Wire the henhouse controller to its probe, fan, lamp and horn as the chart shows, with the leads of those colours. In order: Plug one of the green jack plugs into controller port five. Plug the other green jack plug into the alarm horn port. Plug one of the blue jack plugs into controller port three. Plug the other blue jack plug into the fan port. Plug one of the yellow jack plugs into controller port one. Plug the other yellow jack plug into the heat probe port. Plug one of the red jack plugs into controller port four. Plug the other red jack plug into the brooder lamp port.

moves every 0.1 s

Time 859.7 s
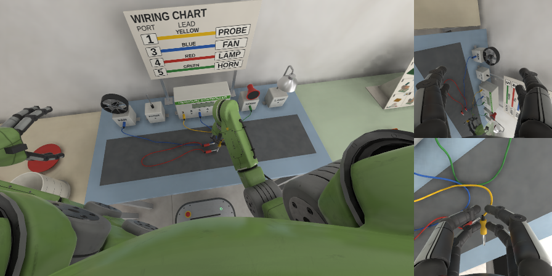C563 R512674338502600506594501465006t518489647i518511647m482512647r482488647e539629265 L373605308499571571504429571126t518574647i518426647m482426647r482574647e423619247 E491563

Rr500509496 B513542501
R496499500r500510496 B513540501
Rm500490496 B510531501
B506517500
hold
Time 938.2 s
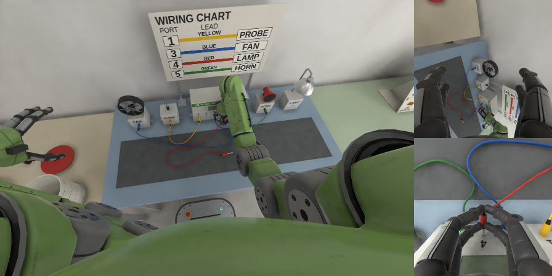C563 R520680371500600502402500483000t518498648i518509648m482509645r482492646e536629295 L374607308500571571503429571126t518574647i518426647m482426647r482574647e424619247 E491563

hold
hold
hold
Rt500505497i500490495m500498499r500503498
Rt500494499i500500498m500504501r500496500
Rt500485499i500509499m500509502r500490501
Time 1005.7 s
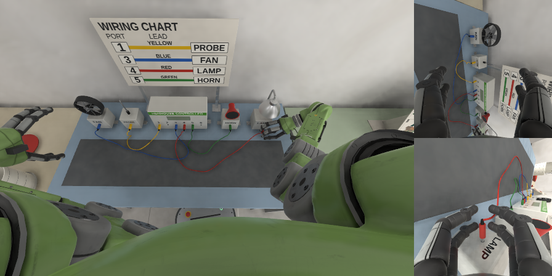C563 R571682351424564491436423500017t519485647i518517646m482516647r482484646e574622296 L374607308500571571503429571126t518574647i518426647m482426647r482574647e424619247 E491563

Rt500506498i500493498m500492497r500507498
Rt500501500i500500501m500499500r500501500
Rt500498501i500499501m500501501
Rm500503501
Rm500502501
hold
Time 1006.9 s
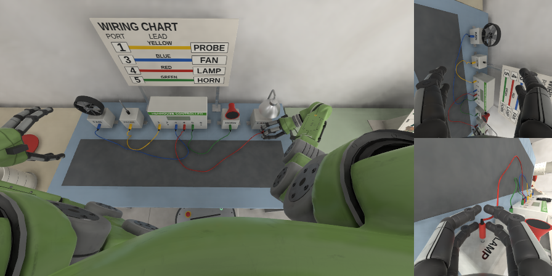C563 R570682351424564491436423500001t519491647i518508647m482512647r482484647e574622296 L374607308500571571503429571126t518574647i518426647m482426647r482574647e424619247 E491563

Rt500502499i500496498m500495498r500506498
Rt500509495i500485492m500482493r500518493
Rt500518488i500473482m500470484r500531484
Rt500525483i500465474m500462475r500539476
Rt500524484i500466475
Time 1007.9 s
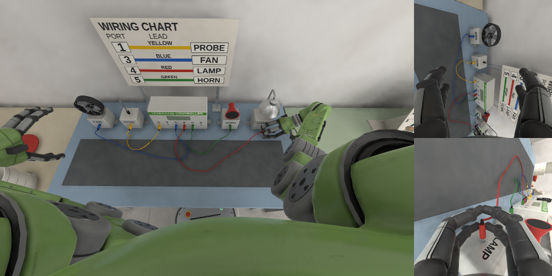C563 R570683352424564491436423500000t519495645i518505645m482510646r482487646e575622298 L374607308500571571503429571126t518574647i518426647m482426647r482574647e424619247 E491563

R500499507
R500499508
R500499509
R500499509
R500499508r500537477
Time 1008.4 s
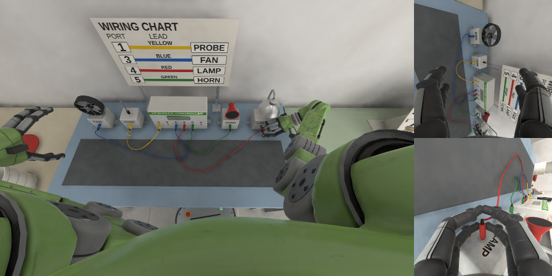C563 R570683354424564491436423500000t519495645i518505645m482510646r482487646e575621300 L374607308500571571503429571126t518574647i518426647m482426647r482574647e424619248 E491563

R500500507
hold
hold
R500499505
hold
hold
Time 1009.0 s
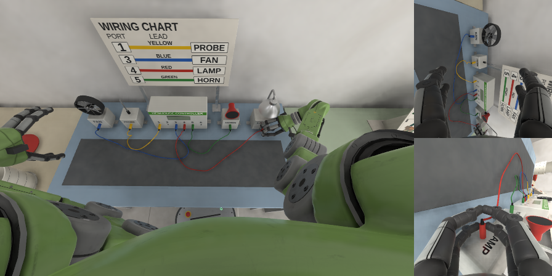C563 R570683355424564491436423500000t519495645i518505645m482510646r482487646e576621301 L374607309500571571503429571126t518574647i518426647m482426647r482574647e424619248 E491563

R500499502
R500499500
R500499499
R500499498
hold
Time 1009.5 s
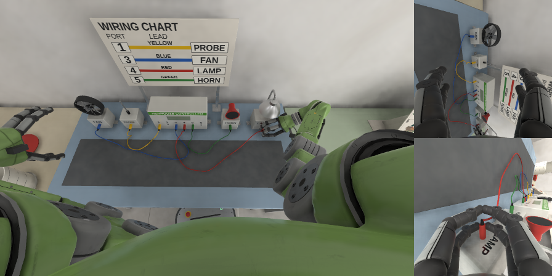C563 R570683354424564491436423500000t519495645i518505645m482510646r482487646e575621299 L374607308500571571503429571126t518574647i518426647m482426647r482574647e424619247 E491563

hold
hold
R500500498
hold
R500500497
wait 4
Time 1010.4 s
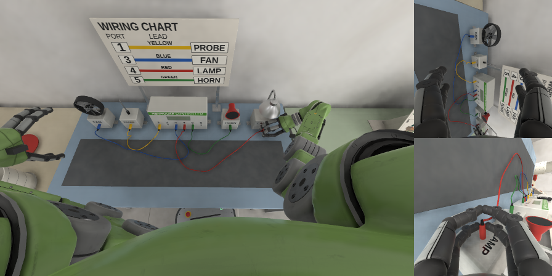C563 R571683353424564491436423500000t519495645i518505645m482510646r482487646e575621298 L374607308500571571503429571126t518574647i518426647m482426647r482574647e424619246 E491563

R500499498t500520488i500470480m500466479r500534480
Rt500506495i500487491m500483491r500518491
R502498498t500490501i500509500m500503499r500499499
R504496497t500484502i500517502m500511501r500492501
R508492495m500512501r500491501
R511489492501500500500m500511501r500492501
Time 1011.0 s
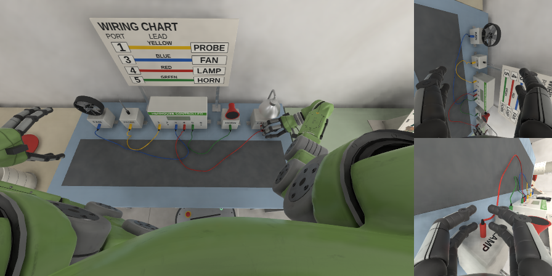C563 R573680352424564491436423500022t519480647i518519647m482520647r482480647e576620298 L374607308500571571503429571126t518574647i518426647m482426647r482574647e424619247 E491563

R511489489503502498500m500504500r500497500
R509490485504504497500t500498500i500503500m500501500r500498500
R506490482506505495500
R505489480509507494500t500498500i500503500m500501500r500498500
R504489479510508493500t500493500i500507500m500507500r500493500
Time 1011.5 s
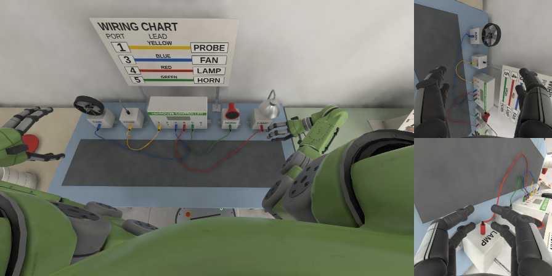C563 R577675345429571506429429498030t519477647i518523647m482523647r482477647e571624286 L374607308500571571503429571126t518574647i518426647m482426647r482574647e424619247 E491563

R503488479511509492500t500498500i500502500m500502500r500498500
R503486480511509492500t500494500i500506500m500507500r500494500
R502485480512510492500t500498500i500502500m500502500r500498500
R502482482512510492500t500493500i500508500m500507500r500493500
R500480483511509493500t500498500i500502500m500502500r500498500
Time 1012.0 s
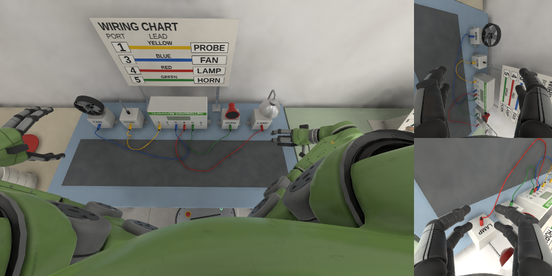C563 R580667336445576533419442498045t519469647i518530647m482530647r482470647e558632267 L374607308500571571503429571126t518574647i518426647m482426647r482574647e424619247 E491563

R500475485510508493500t500494500i500507500m500506500r500493500
R499473487510508494500t500498500i500502500m500502500r500498500
R500473490508506495500t500493500i500507500m500507500r500493500
R499477494505504497500t500489500i500511500m500511500r500489500
R500486497503502498500t500484500i500516500m500516500r500484500
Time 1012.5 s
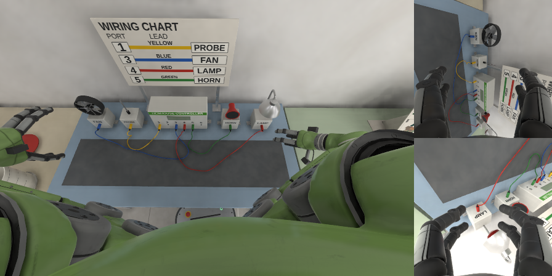C563 R580655332457575549413450500064t519459647i518540647m482540647r482460647e549634259 L374607308500571571503429571126t518574647i518426647m482426647r482574647e424619247 E491563

Rt500483500i500518500m500518500r500482500
Rt500482500i500519500m500519500r500481500
Rt500484500i500519500m500519500r500481500
Rt500481499i500519499m500519499r500481499
Rt500489500i500514499m500515499r500486499
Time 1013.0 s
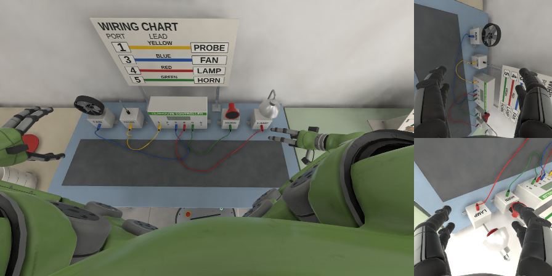C563 R580654331457575550413450500121t519431647i518569647m482568647r482432647e548634258 L374607308500571571503429571126t518574647i518426647m482426647r482574647e424619247 E491563

Rt500493500
Rt500495500
Rt500497499r500499500
hold
Rt500501500
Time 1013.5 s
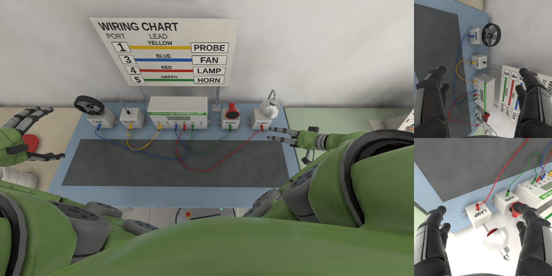C563 R580654332457575550413450500126t519425646i518574646m482575646r482426646e548634258 L374607308500571571503429571126t518574647i518426647m482426647r482574647e424619247 E491563

hold
hold
hold
hold
hold
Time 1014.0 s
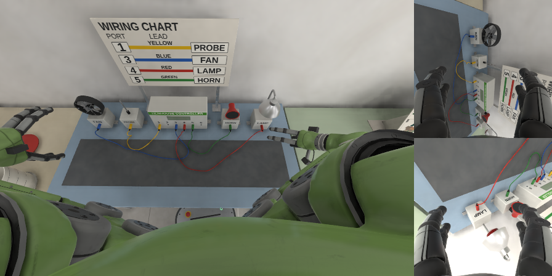C563 R580654332457575550413450500126t519426647i518574646m482575646r482426646e548634258 L374607308500571571503429571126t518574647i518426647m482426647r482574647e424619247 E491563

hold
hold
hold
hold
hold
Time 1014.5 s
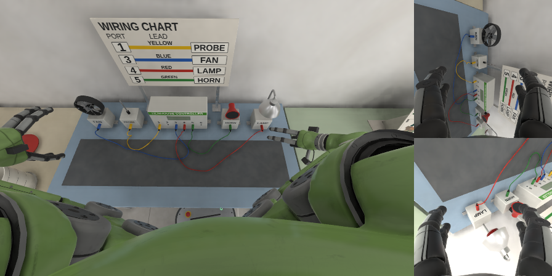C563 R580654332457575550413450500126t519426647i518574646m482575646r482426646e548634258 L374607308500571571503429571126t518574647i518426647m482426647r482574647e424619247 E491563

done
